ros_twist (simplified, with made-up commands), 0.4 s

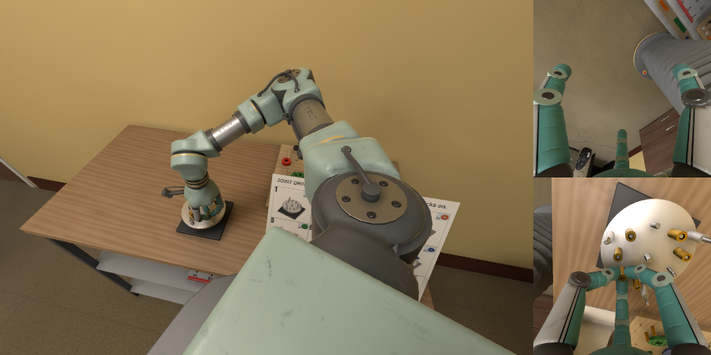R 419 -301 79, 0 0 -100, 17 -98 0, 6, tips 0 -11 146, 10 6 146, -9 5 145. L 345 292 429, 0 0 -100, 0 -100 0, 142, tips 0 82 147, 71 -41 147, -71 -41 147. Base. Head -58 48. Camera 67 -67 673, 35 -57 -74, -85 -53 0

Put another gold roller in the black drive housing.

right_twist: {linear: {x: 0.000, y: -0.002, z: -0.004}, angular: {x: 0.00, y: 0.00, z: 0.00}}
right_gripper: {position: 0.000}
right_thumb: {thumb_x: 0.000, thumb_y: 0.000, thumb_z: 0.000}
right_index: {index_x: 0.000, index_y: 0.000, index_z: 0.000}
right_middle: {middle_x: 0.000, middle_y: 0.000, middle_z: 0.000}
left_twist: {linear: {x: 0.000, y: 0.001, z: 0.000}, angular: {x: 0.00, y: 0.00, z: 0.00}}
left_gripper: {position: 0.142}
left_thumb: {thumb_x: 0.000, thumb_y: 0.000, thumb_z: 0.000}
left_index: {index_x: 0.000, index_y: 0.000, index_z: 0.000}
left_middle: {middle_x: 0.000, middle_y: 0.000, middle_z: 0.000}
cmd_vel: {linear: {x: 0.000, y: 0.000}, angular: {z: 0.000}}
head: {pan: 0.00, tilt: 0.00}
